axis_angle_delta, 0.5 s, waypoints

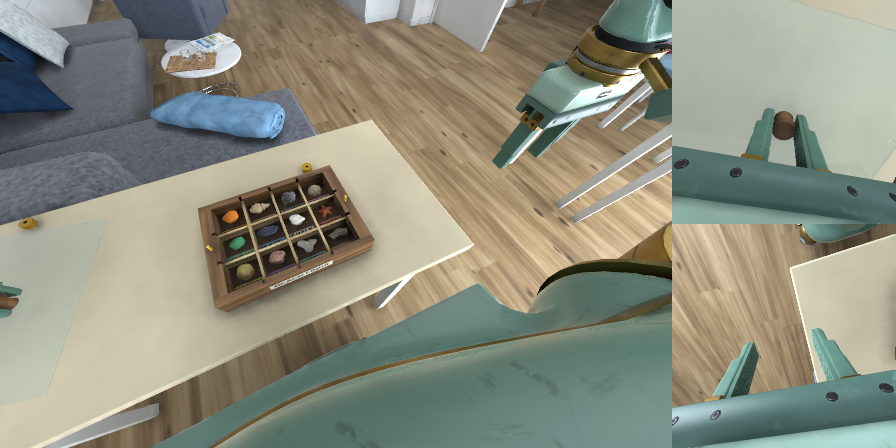R 320 -407 979, 0 0 -100, 5 100 0, 62. L 465 437 856, 0 0 -100, -98 20 0, 23. Base. Camera 184 -26 1230, 46 -20 -86, -40 -92 0

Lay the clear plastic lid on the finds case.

right position: 0.0 -0.1 0.0
left position: -0.5 -7.4 5.0; rotation: 0.00 0.00 -1.00 15.0; gripper: 0.0
base: 0.0 0.0 0.0
